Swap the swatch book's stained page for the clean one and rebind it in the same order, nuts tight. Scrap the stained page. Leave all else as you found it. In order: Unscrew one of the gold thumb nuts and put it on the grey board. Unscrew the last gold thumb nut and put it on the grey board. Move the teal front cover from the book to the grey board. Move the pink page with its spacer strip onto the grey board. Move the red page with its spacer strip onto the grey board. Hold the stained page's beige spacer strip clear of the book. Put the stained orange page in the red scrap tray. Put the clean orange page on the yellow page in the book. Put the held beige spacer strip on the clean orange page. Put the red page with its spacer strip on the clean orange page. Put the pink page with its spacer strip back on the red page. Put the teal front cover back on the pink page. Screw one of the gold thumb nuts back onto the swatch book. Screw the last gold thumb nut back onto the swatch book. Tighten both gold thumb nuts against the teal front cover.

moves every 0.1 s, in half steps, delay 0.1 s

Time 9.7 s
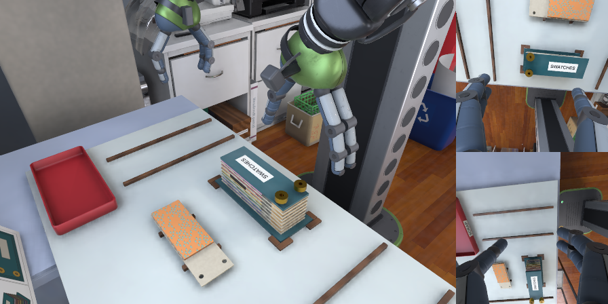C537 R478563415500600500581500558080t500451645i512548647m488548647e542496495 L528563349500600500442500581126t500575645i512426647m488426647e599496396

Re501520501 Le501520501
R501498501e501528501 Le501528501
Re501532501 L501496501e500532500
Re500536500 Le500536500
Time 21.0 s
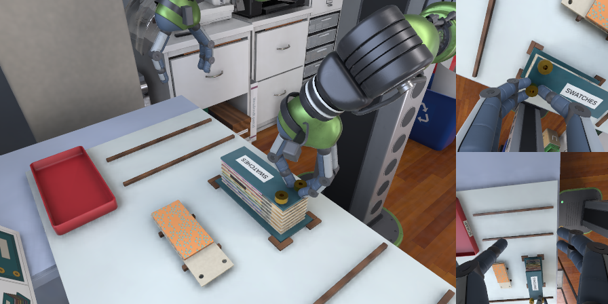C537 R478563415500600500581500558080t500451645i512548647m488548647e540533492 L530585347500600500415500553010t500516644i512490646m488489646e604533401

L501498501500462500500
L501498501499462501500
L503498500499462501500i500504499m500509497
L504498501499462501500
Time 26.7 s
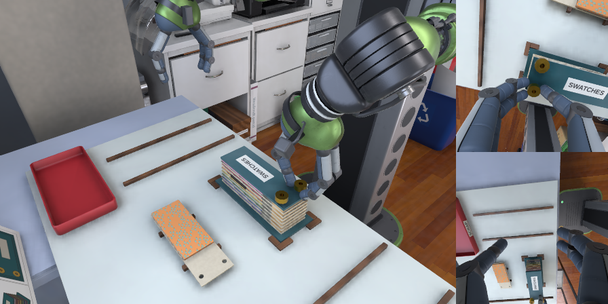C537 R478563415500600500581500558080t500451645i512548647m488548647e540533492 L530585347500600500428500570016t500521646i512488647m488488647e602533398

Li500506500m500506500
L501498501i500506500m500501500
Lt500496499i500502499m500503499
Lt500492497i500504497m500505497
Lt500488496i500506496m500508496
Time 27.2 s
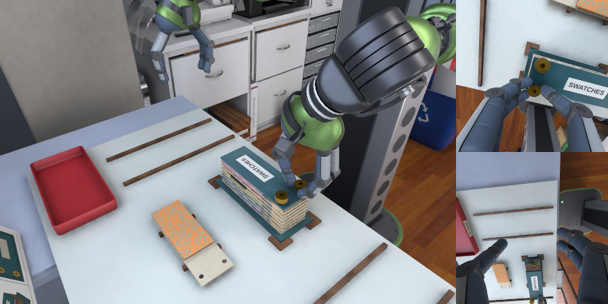C537 R478563415500600500581500558080t500451645i512548647m488548647e540533492 L530585347500600500428500570012t500521646i512492647m488490647e602533398

Lm500508496
hold
L501498501
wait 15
L501498501500484500500
L501498501500456500500
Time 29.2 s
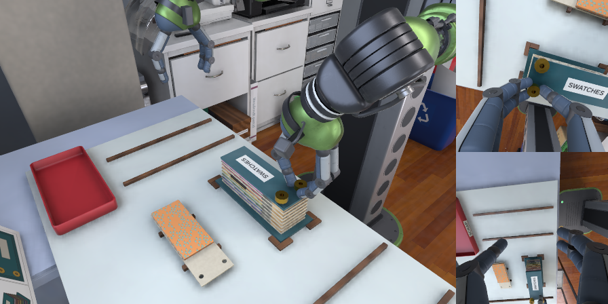C537 R478563415500600500581500558080t500451645i512548647m488548647e540533492 L530585347500600500428500569011t500519645i512492646m488491647e602533398

L501498501500432500500
L501498501499418501500
L503498500499412501500
L501498501499408501500
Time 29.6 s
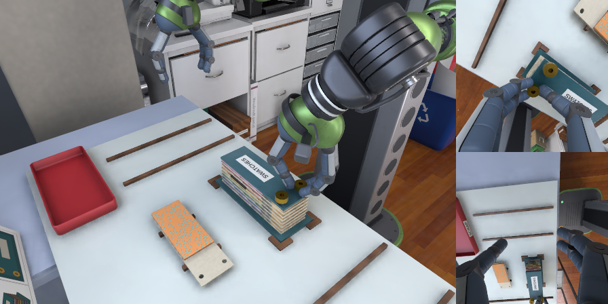C537 R478563415500600500581500558080t500451645i512548647m488548647e540533492 L530585347500600500406500535010t500519645i512494646m488490647e605533403

L501498501499416501500m500510496
L500498503499444501500i500501500m500512496
hold
Li500499500m500514494
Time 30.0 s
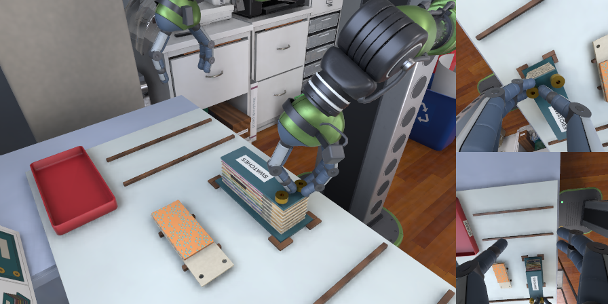C537 R478563415500600500581500558080t500451645i512548647m488548647e540533492 L530585347500600500400500491008t500517645i512496645m488487648e611533407

hold
hold
L501498501
hold
hold
L501496501
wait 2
L500494503
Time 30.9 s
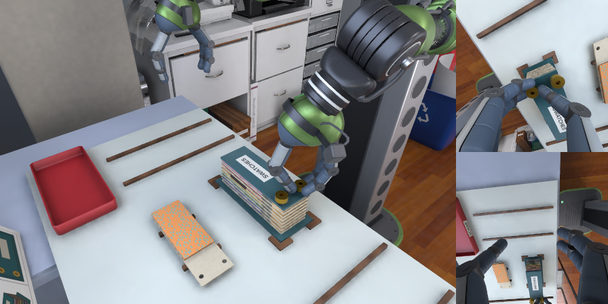C537 R478563415500600500581500558080t500451645i512548647m488548647e540533492 L530585347500600499401500490008t500517645i512496645m488487647e611533407

Li500499501
L501500501
hold
hold
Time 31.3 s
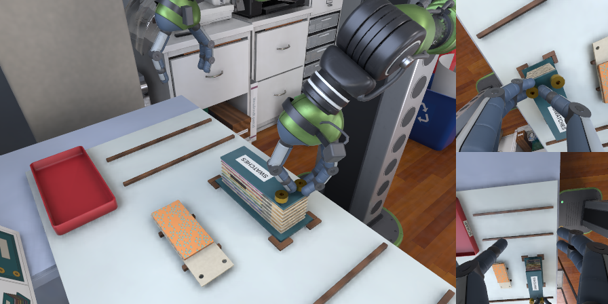C537 R478563415500600500581500558080t500451645i512548647m488548647e540533492 L530585347500600499400500490008t500517645i512496645m488487647e611533407

L501498501
hold
hold
hold
hold
hold
Li500503498m500511496
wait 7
Lt500496498i500501499m500506498
Lt500500499i500501500m500501500
Lt500501500i500498500m500499500
Lt500503500i500497500m500497500
Lt500504500i500495500m500496499
hold
Lt500501500i500496500
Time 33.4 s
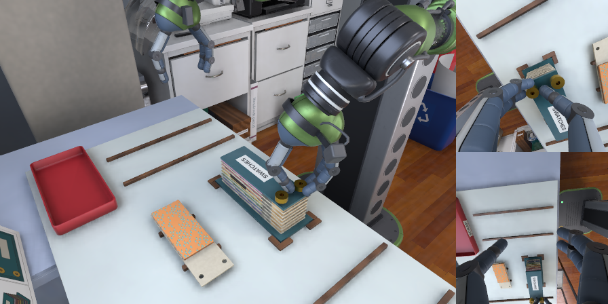C537 R478563415500600500581500558080t500451645i512548647m488548647e540533492 L530585347500600499401500490015t500521645i512494644m488484647e611533407

Lt500497500m500499500
Li500498500
Li500500501
Li500496501m500497500
hold
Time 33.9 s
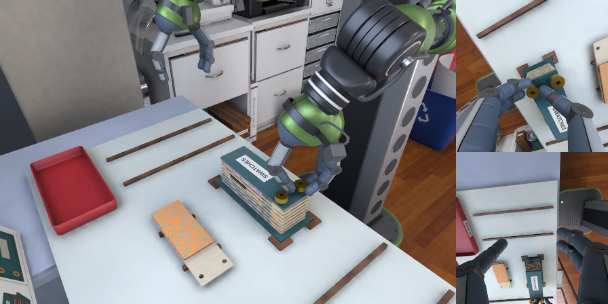C537 R478563415500600500581500558080t500451645i512548647m488548647e540533492 L530585347500600499401500490016t500519645i512490645m488482647e611533408

Li500497500
hold
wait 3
L501500501500512500500
L501500501500532500500
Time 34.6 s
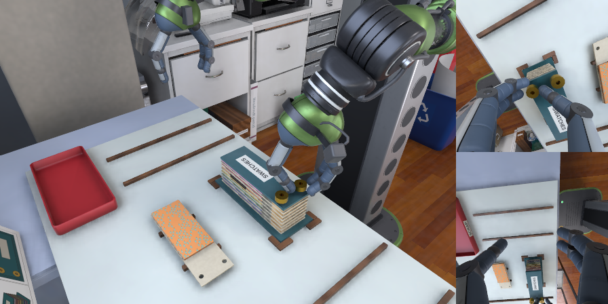C537 R478563415500600500581500558080t500451645i512548647m488548647e540533492 L530585347500600499400500490019t500519645i512487645m488479647e611533407

L503500500500550500500
L501500501500560500500
L501498501500564500500
L503498503500564500500
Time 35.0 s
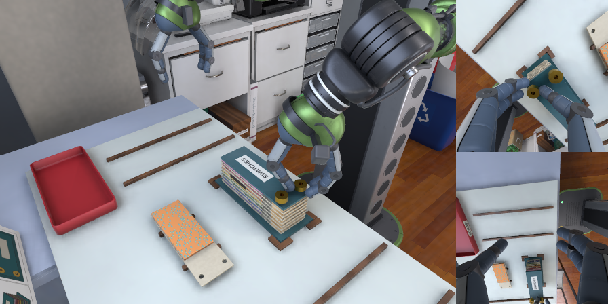C537 R478563415500600500581500558080t500451645i512548647m488548647e540533492 L530585347500600499402500520019t500520645i512487645m488479647e609533406

L503498503501562499500t500498500
L503498500501562499500
L503498500500562500500
L503498500500550500500
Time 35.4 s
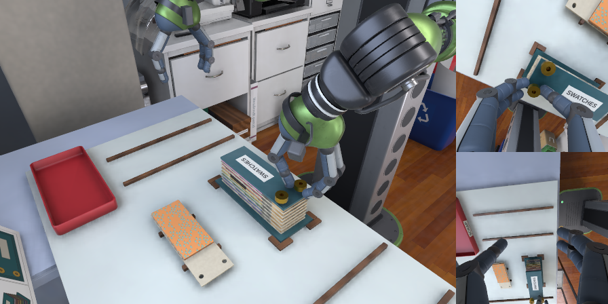C537 R478563415500600500581500558080t500451645i512548647m488548647e540533492 L530585347500600499417500556020t500521646i512487645m488479647e604533401

L501500501500530500500t500496499
hold
hold
L504498501t500496499
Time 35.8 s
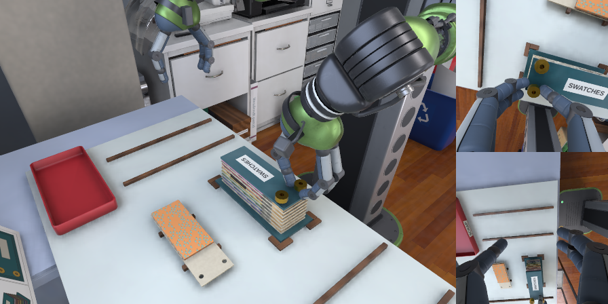C537 R478563415500600500581500558080t500451645i512548647m488548647e540533492 L530585347499600499429500570019t500520646i512487645m488479647e602533399

hold
Lt500496499
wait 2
Lt500499500i500502502m500506500
L501500501
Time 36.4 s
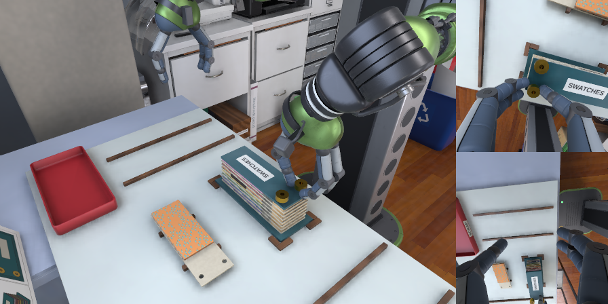C537 R478563415500600500581500558080t500451645i512548647m488548647e540533492 L530585347499600499429500570019t500520646i512487645m488480647e602533399

Lt500499500i500503501m500506500
Lt500499500i500505500m500506500
Li500506500m500506500
Li500505500m500506500
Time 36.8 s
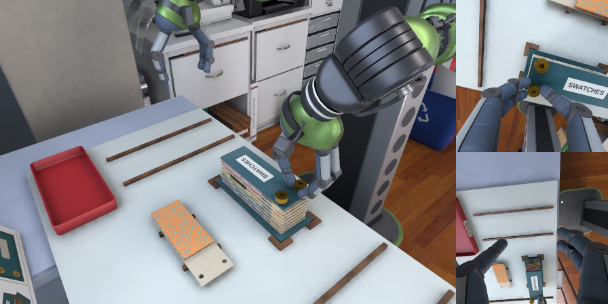C537 R478563415500600500581500558080t500451645i512548647m488548647e540533492 L530585347499600499429500570014t500520646i512491647m488487647e602533398

Li500501499m500506499
Lt500496499i500503499m500503499
Lt500492497i500506497m500505497
L501498501t500491497i500507497m500506497
hold
L501498501
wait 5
